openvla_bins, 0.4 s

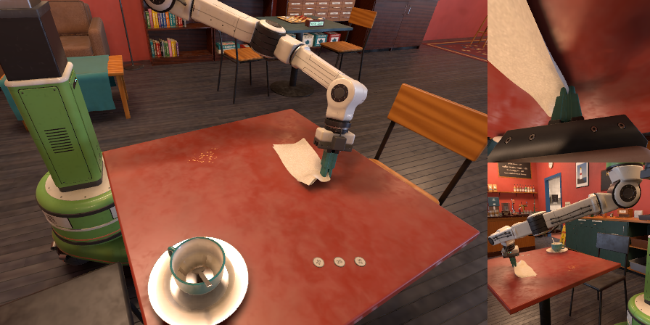R 238 27 798, -13 94 32, 99 10 9, 2. Camera 1249, 3 -81 -59

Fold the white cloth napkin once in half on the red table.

137 127 130 128 64 132 0
